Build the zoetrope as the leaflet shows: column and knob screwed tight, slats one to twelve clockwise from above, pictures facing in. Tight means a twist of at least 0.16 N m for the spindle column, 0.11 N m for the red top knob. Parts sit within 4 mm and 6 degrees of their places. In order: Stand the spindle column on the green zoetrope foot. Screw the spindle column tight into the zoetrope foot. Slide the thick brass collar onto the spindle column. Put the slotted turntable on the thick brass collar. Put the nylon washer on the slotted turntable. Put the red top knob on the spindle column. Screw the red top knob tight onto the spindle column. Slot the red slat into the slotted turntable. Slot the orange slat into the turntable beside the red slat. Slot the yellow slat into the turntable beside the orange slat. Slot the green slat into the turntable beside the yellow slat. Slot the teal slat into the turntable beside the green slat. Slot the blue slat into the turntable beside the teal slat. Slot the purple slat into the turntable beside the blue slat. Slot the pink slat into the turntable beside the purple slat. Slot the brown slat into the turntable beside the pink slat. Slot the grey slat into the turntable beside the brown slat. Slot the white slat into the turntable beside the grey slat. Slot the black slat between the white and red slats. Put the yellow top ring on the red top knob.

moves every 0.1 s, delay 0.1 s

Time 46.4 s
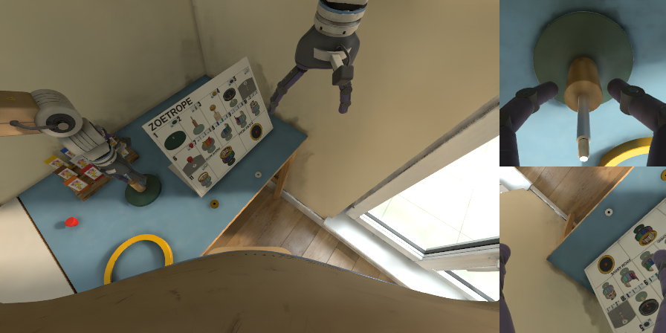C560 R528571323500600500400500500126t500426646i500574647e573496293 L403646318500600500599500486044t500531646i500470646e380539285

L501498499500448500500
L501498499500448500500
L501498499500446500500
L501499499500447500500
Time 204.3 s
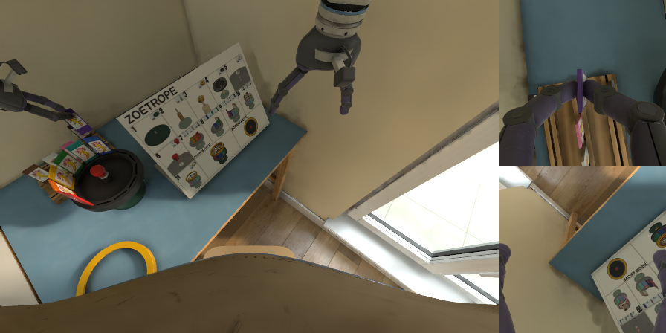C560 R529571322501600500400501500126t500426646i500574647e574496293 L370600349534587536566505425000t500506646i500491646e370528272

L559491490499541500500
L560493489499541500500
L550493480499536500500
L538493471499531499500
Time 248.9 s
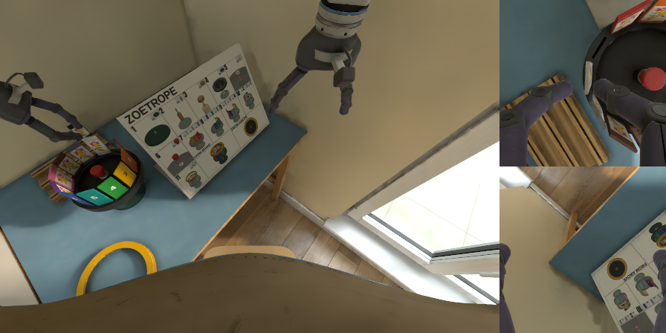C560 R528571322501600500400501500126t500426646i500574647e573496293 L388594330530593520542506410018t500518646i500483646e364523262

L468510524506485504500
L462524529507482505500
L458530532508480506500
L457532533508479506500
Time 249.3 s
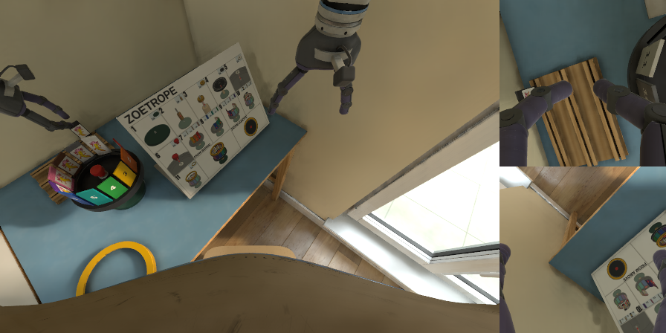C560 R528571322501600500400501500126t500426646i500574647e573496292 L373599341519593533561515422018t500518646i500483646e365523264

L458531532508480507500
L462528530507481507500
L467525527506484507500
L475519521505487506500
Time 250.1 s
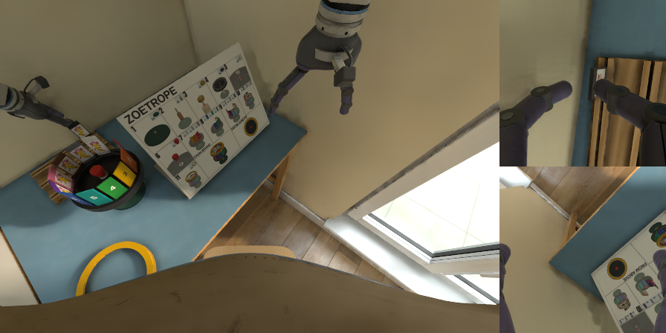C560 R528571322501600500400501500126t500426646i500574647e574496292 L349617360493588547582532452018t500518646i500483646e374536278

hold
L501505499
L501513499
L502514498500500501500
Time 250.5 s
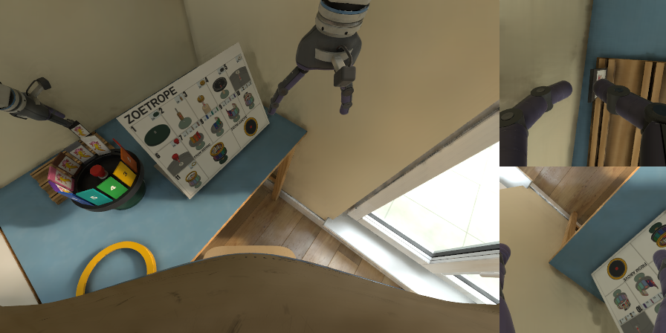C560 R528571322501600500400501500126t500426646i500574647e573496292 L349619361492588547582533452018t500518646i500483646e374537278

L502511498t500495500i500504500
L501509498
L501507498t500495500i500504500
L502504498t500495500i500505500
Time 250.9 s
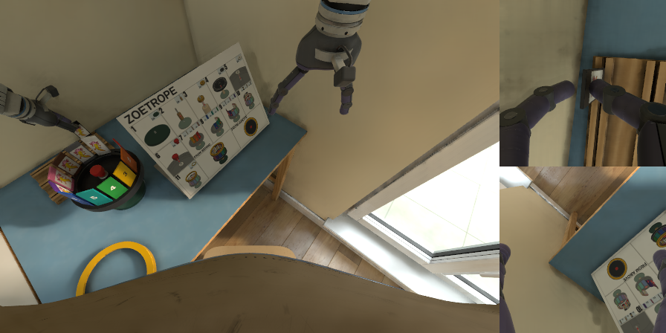C560 R528571322501600500400501500126t500426646i500574647e573496292 L349624361492588547581533452011t500513646i500486646e375541279

L502501498t500496500
L501500498t500496500i500505500
Lt500495500i500505500
Lt500499499i500503498
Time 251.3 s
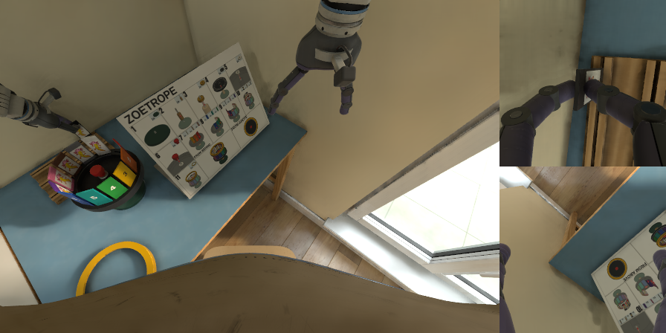C560 R528571322501600500400501500126t500426646i500574647e573496292 L349626361492588547581533452003t500509646i500489647e375542280

L502497498t500495497i500510495
Lt500491495i500516492
Lt500490495i500516492
Lt500490495i500515493
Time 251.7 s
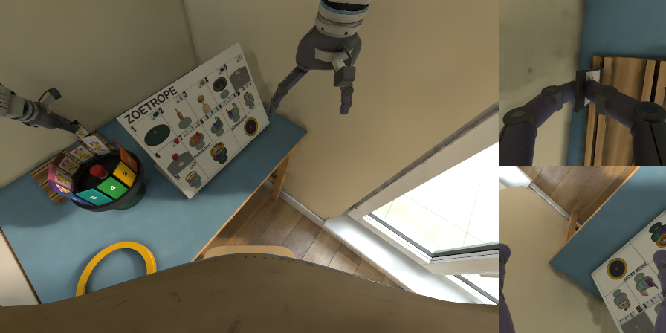C560 R528571322501600500400501500126t500426646i500574647e573496292 L349626361492588547581533452000t500507645i500493645e375542280

Lt500491496
hold
L501497498
hold
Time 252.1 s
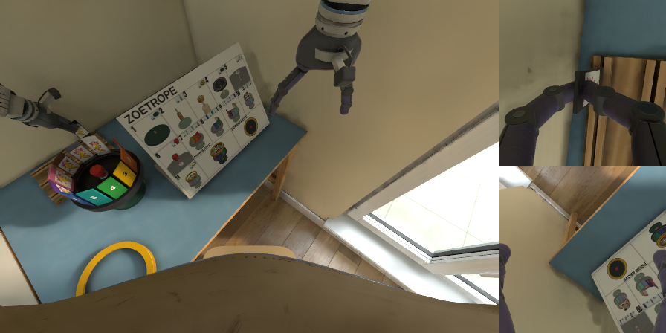C560 R528571322501600500400501500126t500426646i500574647e573496292 L349626361492588547581533452000t500504644i500494645e375542280

hold
hold
L502484498
L503469498500501500500
L511455495500505499500
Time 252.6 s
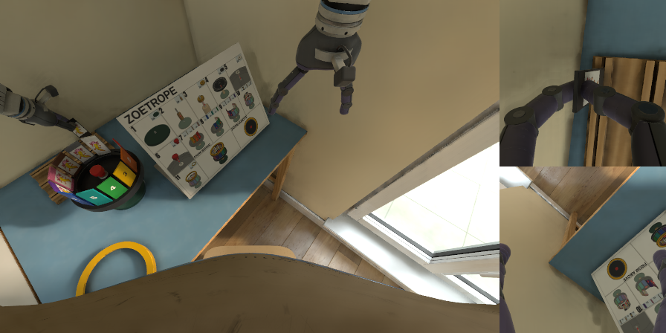C560 R528571322501600500400501500126t500426646i500574647e573496292 L349622360492588547581533452000t500505644i500493646e375541279

L523449491499510498500
L538455486497519498500
L551467483495527497500e496479493
L559476481494532496500i500517492e500482498
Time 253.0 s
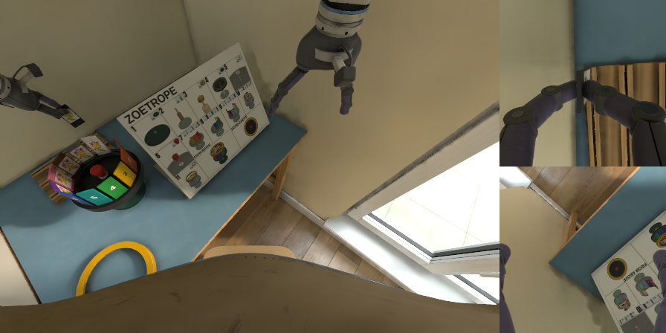C560 R529571322501600500400501500126t500426646i500574647e573496292 L361604357503589546571531436000t500506645i500492646e369530272

L561480479493533496500e504483503
L561481479493533497500
L558481478493533498500
L551481469493532498500
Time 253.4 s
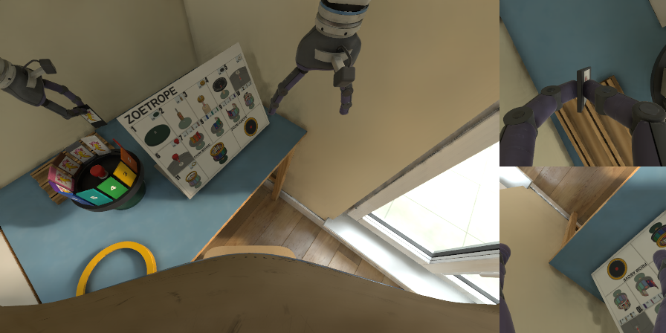C560 R528571322501600500400501500126t500426646i500574647e573496292 L385596349524592532535522409000t500507645i500492646e369523271

L541485460493529498500
L528495460495522499500
L518505465496516499500
L509515478497510499500
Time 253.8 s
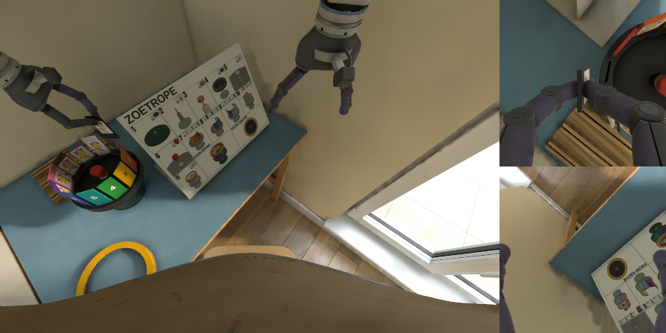C560 R528571322501600500400501500126t500426646i500574647e573496292 L400592334533593515500515401000t500507645i500492646e369519270

L504520489e500505502
L501514495
hold
L501499498
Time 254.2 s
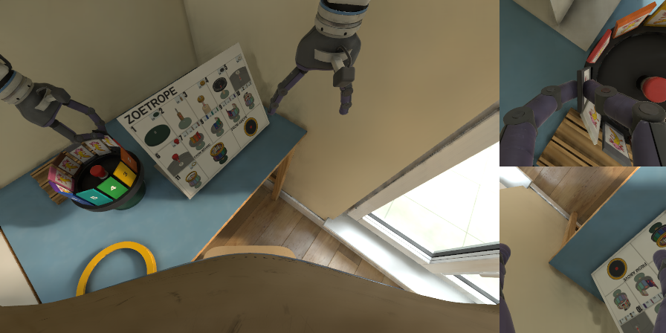C560 R528571322501600500400501500126t500426646i500574647e573496292 L401599330535593510494513401000t500507645i500492646e368521269

hold
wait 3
L501499500
hold
hold
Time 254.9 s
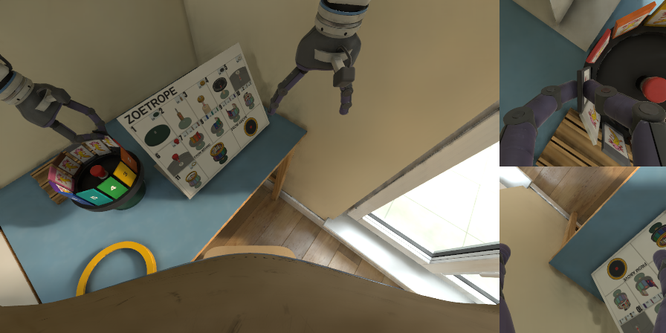C560 R528571322501600500400501500126t500426646i500574647e573496292 L401599330535593510494513401000t500507645i500492646e368521269

hold
L501498498500503501500
L501498499500507502500
L501500500500508502500
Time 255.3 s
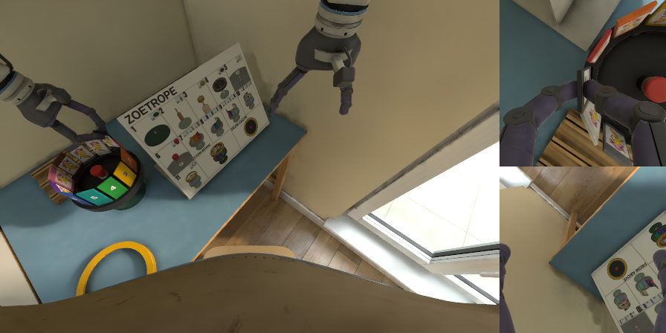C560 R528571322501600500400501500126t500426646i500574647e573496292 L401599330535593510493513401000t500507645i500492646e369521270

L502502500
L501503499
L501503499
L501504498
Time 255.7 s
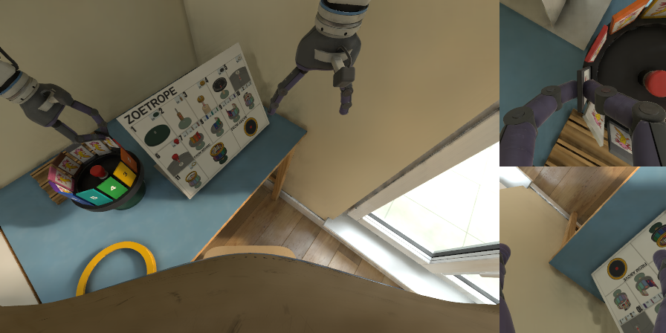C560 R528571322501600500400501500126t500426646i500574647e573496292 L401600330534594507486513402000t500507645i500492646e370521272

L501504498
L501504498
L501498499
hold
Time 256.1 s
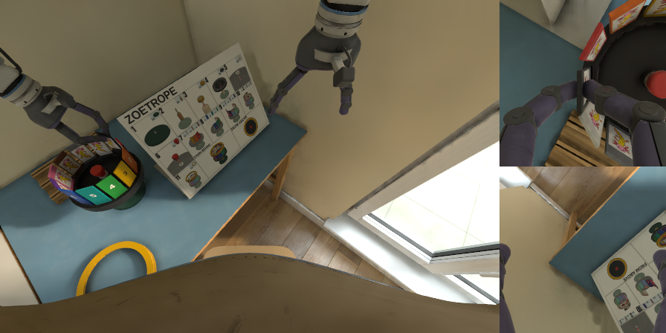C560 R528571322500600500400500500126t500426646i500574647e573496293 L401602330534594507486513402000t500506645i500491646e370522272

hold
hold
hold
hold
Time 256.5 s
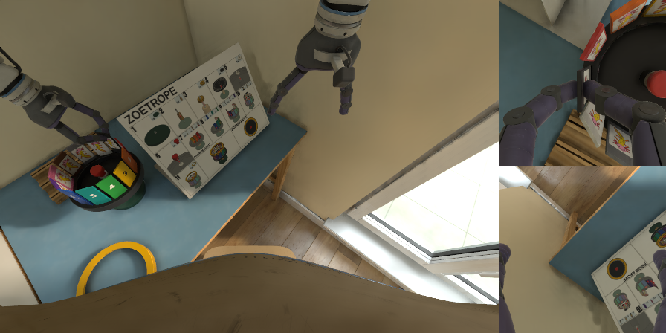C560 R528571322501600500400501500126t500426646i500574647e573496292 L401602330534594507486513402000t500507645i500491646e370522272

L501493498
L501488498
L501489498
hold
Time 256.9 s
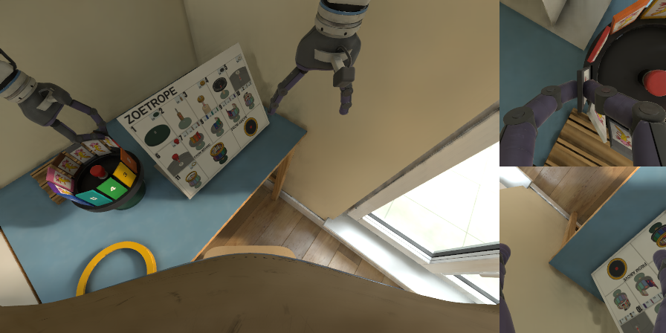C560 R528571322501600500400501500126t500426646i500574647e573496292 L401599330534594507486513402000t500507645i500492646e370521271

Li500518491
hold
hold
hold
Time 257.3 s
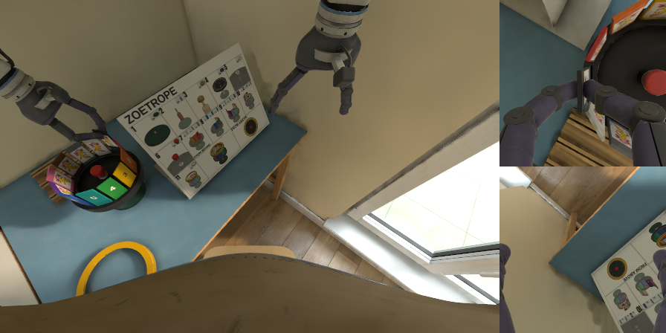C560 R528571322501600500400501500126t500426646i500574647e573496292 L401599330534594507486513402000t500507645i500492646e370521271

hold
hold
L501499498
L502500497
L502502497
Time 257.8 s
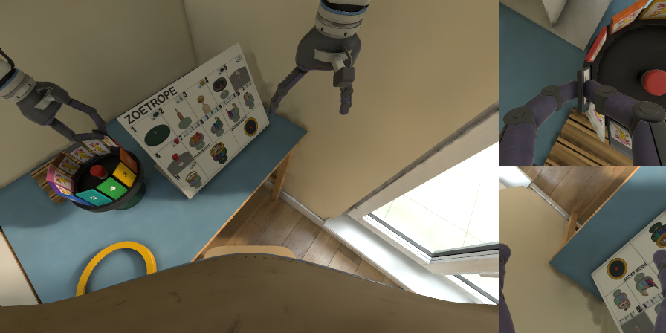C560 R528571322501600500400501500126t500426646i500574647e573496292 L401599330534594507486513402000t500507645i500492646e370521271

L501503498
L501503498
L501503498
L501503499
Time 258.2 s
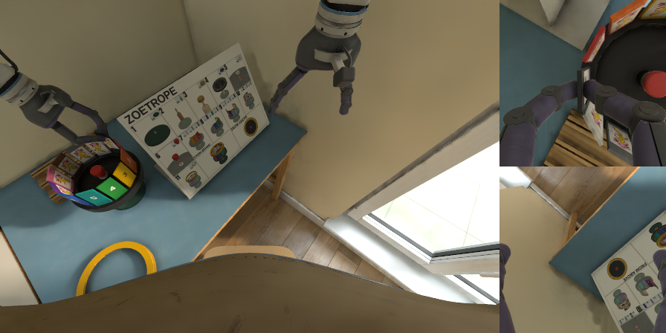C560 R528571322501600500400501500126t500426646i500574647e573496292 L401601329534594507486513402000t500507645i500492646e369521271

L501503499
L501504499
L501504499t500492496i500518490
L501503498
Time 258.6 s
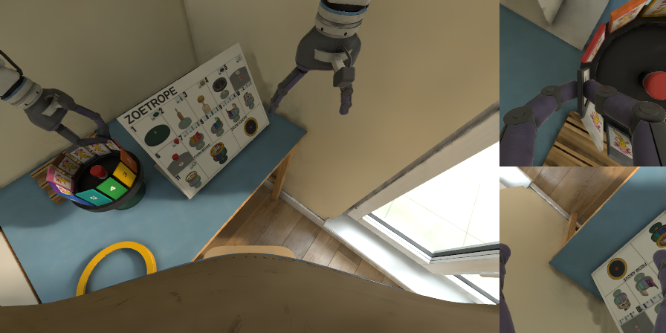C560 R528571322501600500400501500126t500426646i500574647e573496292 L401603329534594507486513402000t500507645i500492646e369522271

L501503498
L501502498
hold
hold
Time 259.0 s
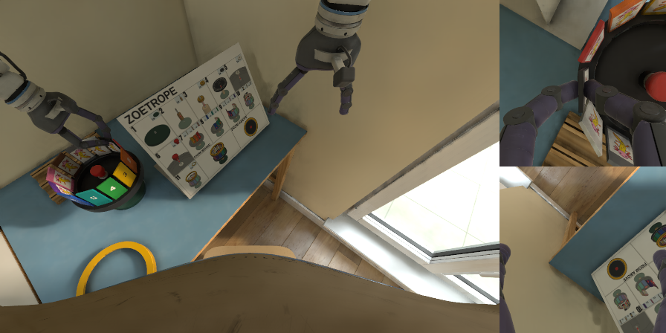C560 R528571322501600500400501500126t500426646i500574647e573496292 L401605329534594507486513402000t500507645i500492646e369523271

L501497499t500492497i500515493
Lt500497499i500506498
Lt500501500i500499500
L501496499t500503500i500497500
L501486499t500505500i500496500
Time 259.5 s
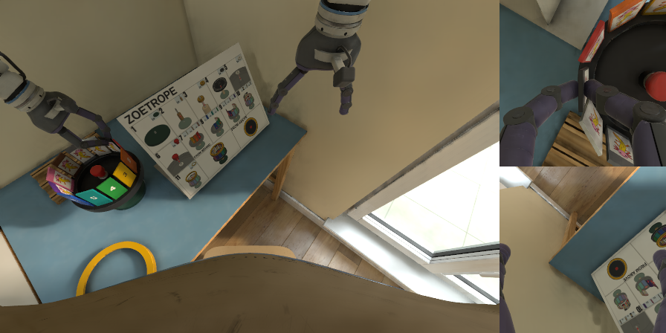C560 R528571322501600500400501500126t500426646i500574647e573496292 L401604329534594507486513402001t500508645i500491646e369523271

L502474498t500508500i500493500
L504465492499501499500
L506464484t500506500i500494500
L510475469498503498500t500510500i500490500
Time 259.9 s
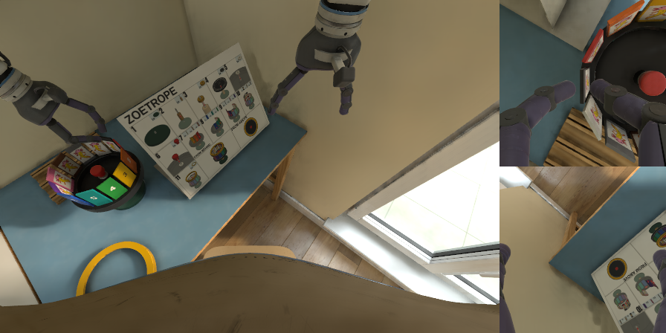C560 R528571322501600500400501500126t500426646i500574647e573496292 L402596328534594507485513402014t500516645i500485646e369520270

L513490456496505497500e487500477
L515504447495505497500
L517512443495506496500
L519514440495506496500
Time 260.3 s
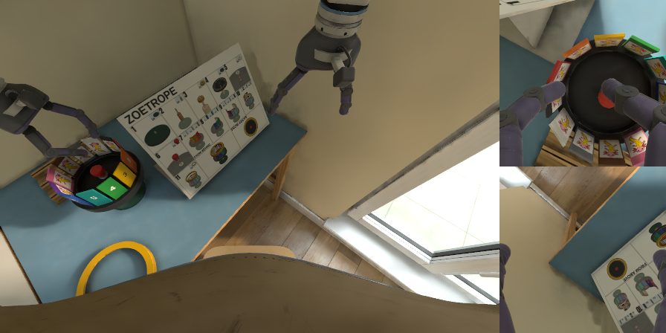C560 R528571322501600500400501500126t500426646i500574647e573496293 L406590312538593502481510402033t500525646i500476646e363520260

L519513441495506496500
L518513442494507496500
L517516443494507496500
L516525448495506497500
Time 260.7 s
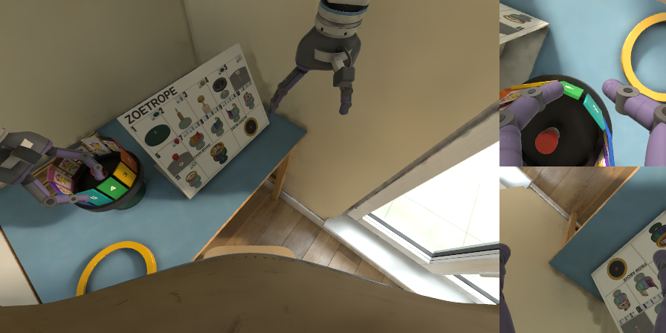C560 R528571322500600500400500500126t500426646i500574647e573496293 L413597288542591493473505404034t500526646i500475646e358529247

L516536454496505497500
L513546469497504498500
L508553483498502499500
L504554492
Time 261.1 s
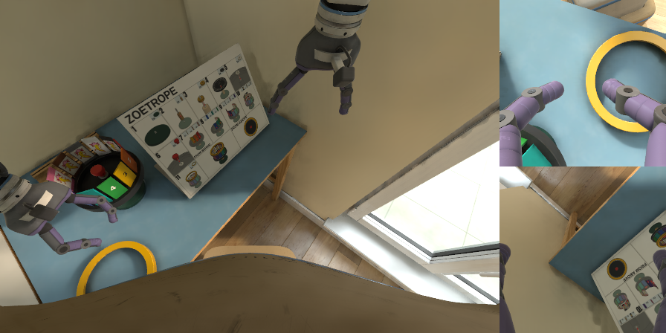C560 R528571322501600500400501500126t500426646i500574647e573496293 L419611270544588485466501406034t500526646i500475646e356535241

L501549496
L500537498e504511513
L500525499
L501513499
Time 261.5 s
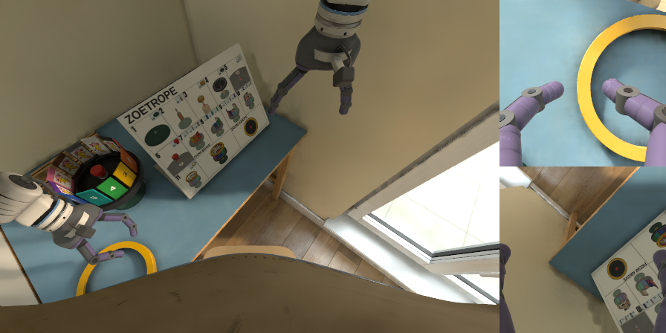C560 R528571322501600500400501500126t500426646i500574647e573496293 L420632268545588483465499406034t500526646i500475646e358539248

hold
hold
hold
L500506500
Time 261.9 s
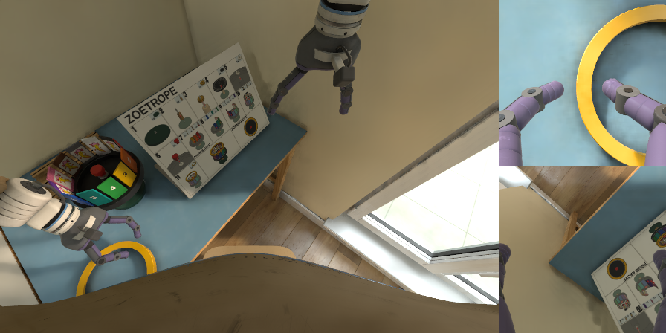C560 R528571322500600500400500500126t500426646i500574647e573496293 L420636268544588483465500406034t500526646i500475646e358540249

L499513500
L498514499
L499512499t500496500i500504500
L501510499501500500500
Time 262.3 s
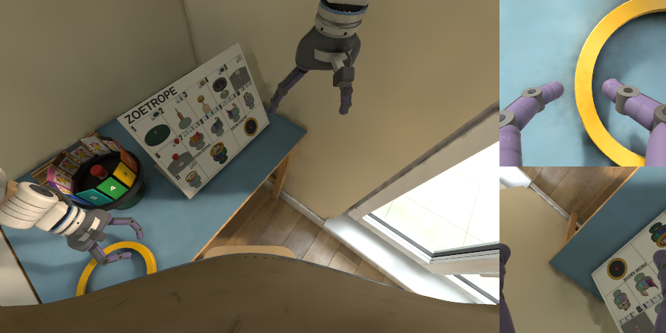C560 R528571322501600500400501500126t500426646i500574647e573496293 L420641268545588483465500406034t500526646i500475646e359541251

L501508499i500504500
L501504499t500496500i500504500
L500502499i500504500
Lt500496500i500504500
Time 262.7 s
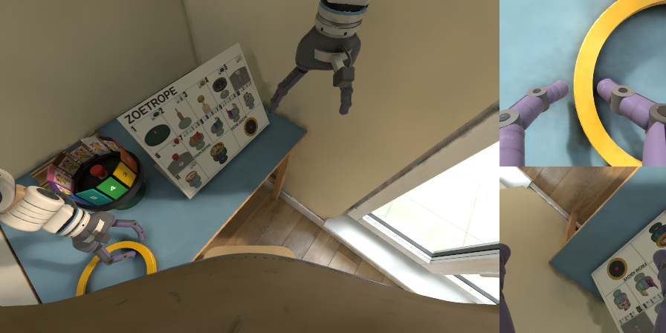C560 R528571322501600500400501500126t500426646i500574647e573496293 L420644268545588484465500406024t500521645i500480646e360543253

Lt500496500i500504500
Li500504500
Lt500496500i500504500
Li500504500
Lt500495498i500508497
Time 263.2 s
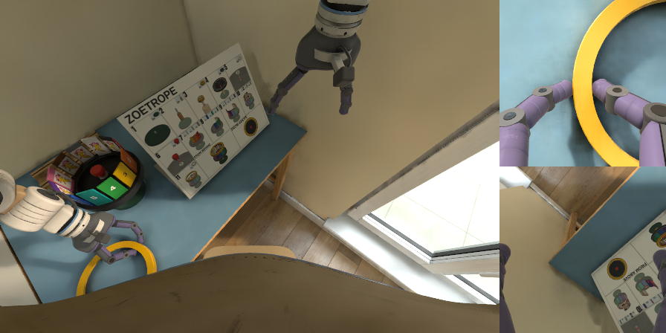C560 R528571322501600500400501500126t500426646i500574647e573496293 L419644268545588484465500406014t500516646i500485647e360543253

Lt500483492i500526486
Lt500472484i500540473
L501497499t500469481i500543468
L501492499i500543469
L501484499
L501472499
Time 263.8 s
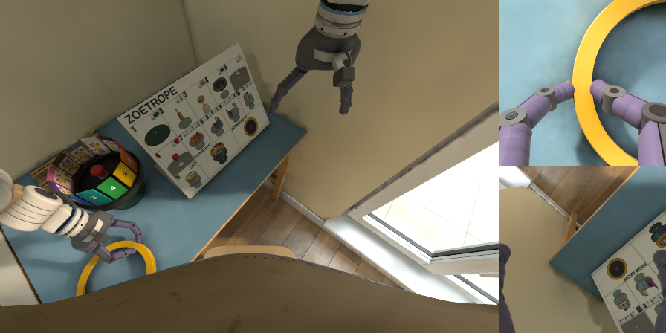C560 R528571322501600500400501500126t500426646i500574647e573496293 L420642268545588484465501406010t500514645i500487645e360543252

L501461500
L501452499
L502448499
L502447500
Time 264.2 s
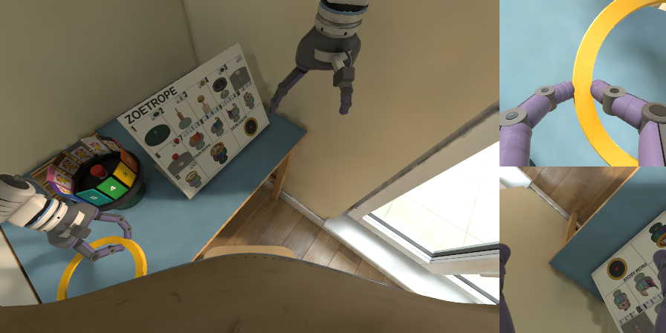C560 R528571322501600500400501500126t500426646i500574647e573496293 L420626268545588485466501406010t500514645i500487645e357538244

L501450503
L497452511498498500500
L493455521498496500500
L489463530498494500500
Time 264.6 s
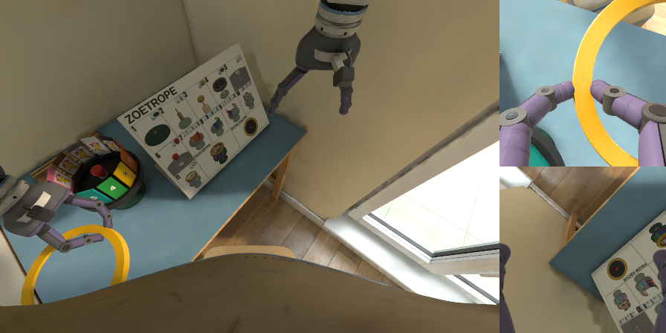C560 R528571322501600500400501500126t500426646i500574647e573496293 L418606272545588486468501405010t500514645i500487645e356535239

L486472537499493500500
L484481543499492500500
L483488546499491500500
L483491547499491500500e508488530
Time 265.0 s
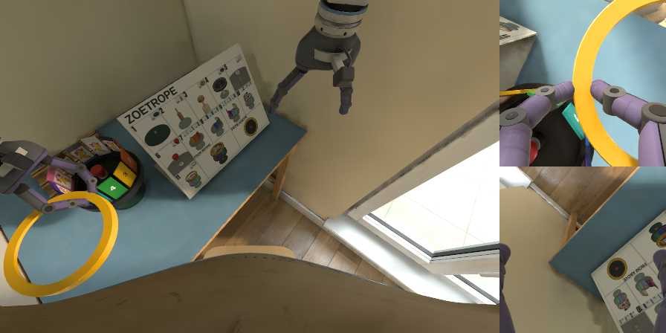C560 R528571322501600500400501500126t500426646i500574647e573496293 L412596288546588489478500402010t500514645i500487645e357532246

L483490547500491501500e512483531
L483489547500491501500e514480532
L483489545500491501500e517477532
L482489545500491501500e520477533
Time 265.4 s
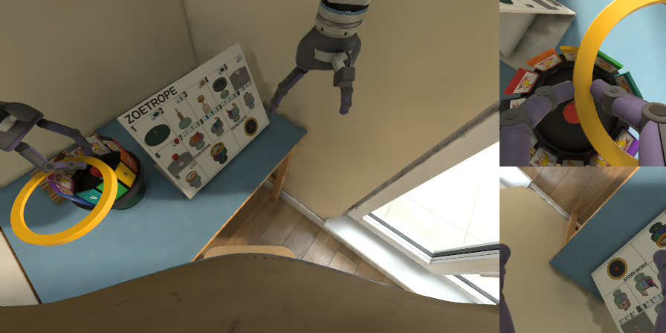C560 R528571322501600500400501500126t500426646i500574647e573496293 L405592308548587494491498400010t500514645i500487645e362525258

L482489545500491501500e523482535
L485491541500491501500e525488535
L489494535500493501500e525491532
L492501523501495501500e518496522
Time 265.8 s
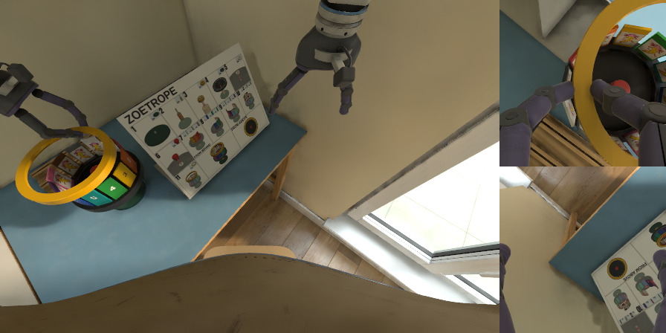C560 R528571322501600500400501500126t500426646i500574647e573496292 L397588326549587499503497400010t500514645i500487645e370518271

L495507511e509502512
L498507502e504504506
Le503502504
L502499499500499501500
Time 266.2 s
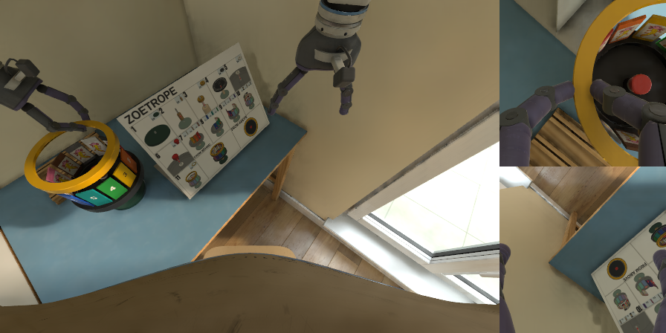C560 R528571322501600500400501500126t500426646i500574647e573496292 L395591331548588501506498400010t500514645i500487645e375517276

L502498499
hold
hold
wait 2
L502498497
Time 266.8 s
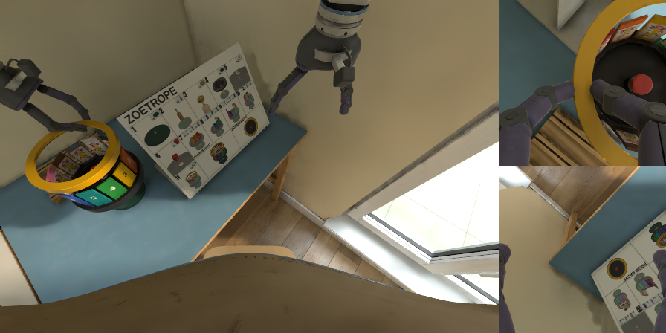C560 R528571322501600500400501500126t500426646i500574647e573496292 L395591331548588501507498400010t500514645i500487645e374517276

hold
hold
hold
L501504498
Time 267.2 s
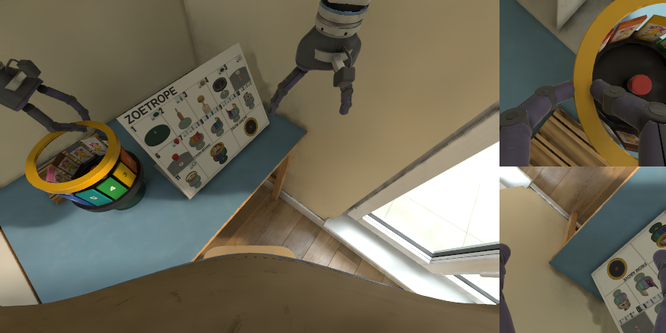C560 R528571322501600500400501500126t500426646i500574647e573496292 L395591331548588501507498400010t500514645i500487645e374517276

L501510497
L501512496
L502510496
L502505497
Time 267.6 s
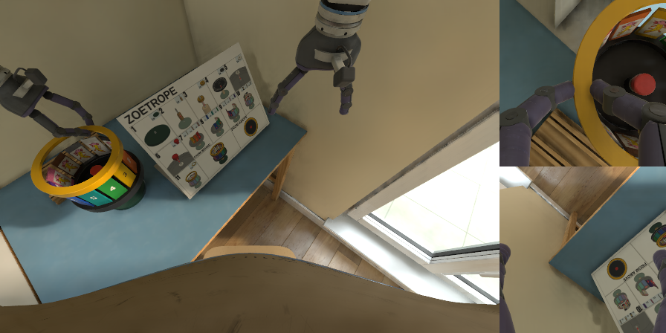C560 R528571322501600500400501500126t500426646i500574647e573496292 L395596330548588501507498400010t500514645i500487645e373519275

hold
hold
hold
L500499499
L500500499
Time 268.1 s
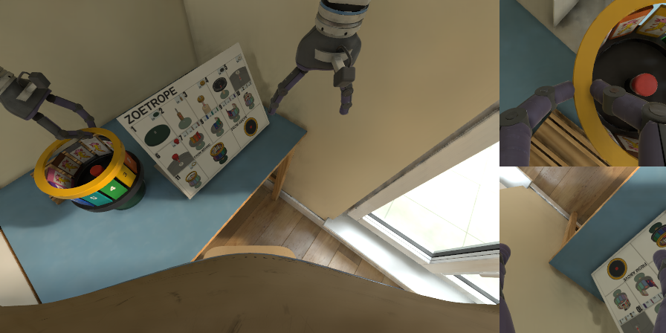C560 R528571322501600500400501500126t500426646i500574647e573496292 L395597330548588501507498400010t500514645i500487645e373521275

L501501499
L501502499
L501503499
L502504499
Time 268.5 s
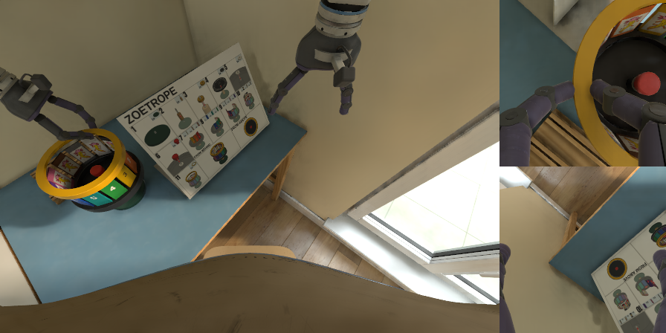C560 R528571322501600500400501500126t500426646i500574647e573496292 L395598331548588501507498400010t500514645i500487645e373521276

L502504499
L501504498
L501503498
L501503498i500542470
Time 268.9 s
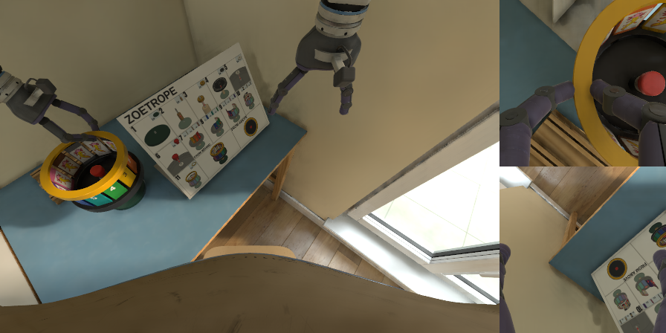C560 R528571322501600500400501500126t500426646i500574647e573496292 L395601331548588501507498400010t500514645i500487645e373522276

hold
hold
hold
L502498498
L503498497t500476487i500534480
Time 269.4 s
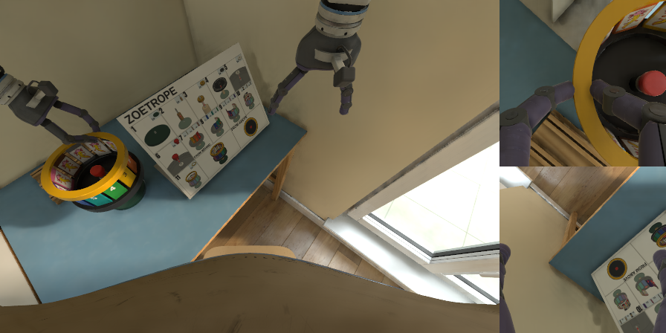C560 R528571322501600500400501500126t500426646i500574647e573496292 L395602331548588501507498400010t500513644i500487645e373523276

Lt500492497i500513495
L501497498t500501500i500499500
Lt500503500i500497500
L502496499t500504500i500496500
